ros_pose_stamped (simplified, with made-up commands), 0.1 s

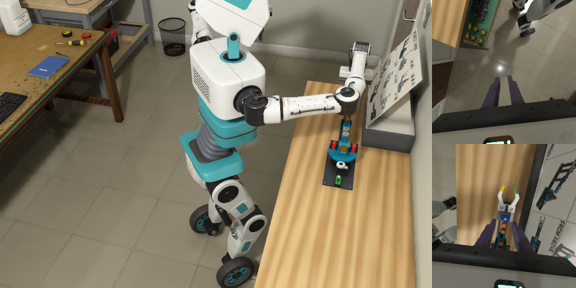R 549 -154 988, 0 0 -100, 77 -64 0, 46. L 398 419 1063, 0 0 -100, -99 16 0, 23. Base. Camera -533 -1307 2110, 27 69 -67, 92 -40 -4
right_pose: {position: {x: 0.5486, y: -0.1536, z: 0.9876}, orientation: {x: -0.906, y: -0.424, z: 0.001, w: 0.000}}
right_gripper: {position: 0.0459}
left_pose: {position: {x: 0.3984, y: 0.4190, z: 1.0629}, orientation: {x: -0.647, y: 0.763, z: 0.001, w: 0.001}}
left_gripper: {position: 0.0227}
base: {forward: 0.0000, left: 0.0000, turn_left: 0.000}

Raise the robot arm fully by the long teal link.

right_pose: {position: {x: 0.5449, y: -0.1580, z: 0.9986}, orientation: {x: -0.906, y: -0.424, z: 0.012, w: -0.007}}
left_pose: {position: {x: 0.3984, y: 0.4191, z: 1.0628}, orientation: {x: -0.647, y: 0.763, z: 0.001, w: 0.001}}
